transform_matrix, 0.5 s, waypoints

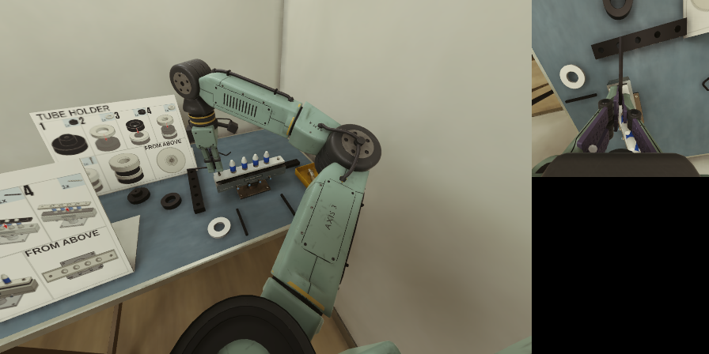R 694 10 141, 0 0 -100, 99 -12 0, 4. Base. Head -16 43. Camera 235 -23 494, 70 -20 -68, -28 -96 0
matrix: 0.122 0.993 -0.001 0.694 0.993 -0.122 -0.003 0.010 -0.003 0.000 -1.000 0.141; gripper: 0.004
base: 0.000 0.000 0.000
head: -0.281 0.749

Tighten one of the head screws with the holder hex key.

matrix: 0.050 0.999 0.003 0.693 0.999 -0.050 0.004 0.011 0.004 0.002 -1.000 0.135; gripper: 0.000
